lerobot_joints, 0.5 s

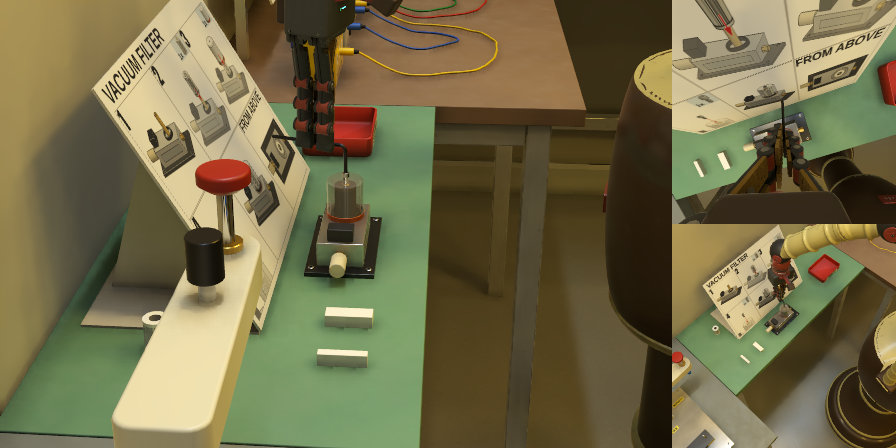R joints -34 9 40 85 0 44 36, 508 322 136, 3 3 -100, -5 -100 -3, 3. Torso joints 255. Camera 76 1458 616, 31 -84 -44, -94 -33 -1
{"j1.pos": -33.8, "j2.pos": 9.1, "j3.pos": 39.9, "j4.pos": 84.8, "j5.pos": 0.4, "j6.pos": 43.6, "j7.pos": 36.3, "grip.pos": 2, "t1.pos": 255.0}

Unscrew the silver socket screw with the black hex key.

{"j1.pos": -34.5, "j2.pos": 10.2, "j3.pos": 39.4, "j4.pos": 83.7, "j5.pos": 2.0, "j6.pos": 44.4, "j7.pos": 13.7, "grip.pos": 0, "t1.pos": 254.9}
